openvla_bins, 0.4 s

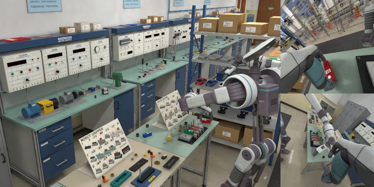R 883 -110 2635, 0 94 34, -93 12 -34, 22, tips 24 29 133, 25 88 135, 9 54 92. L 662 263 2637, 0 94 33, -100 -3 7, 52, tips 21 -8 153, 21 -106 155, 9 -54 83. Base. Camera 1169, 0 -94 -34

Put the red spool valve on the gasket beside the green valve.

128 128 128 128 128 128 47 128 128 128 128 128 128 128 128 128 128 97 117 128 76 110 79 128 128 128 128 128 128 128 126 125 128 128 128
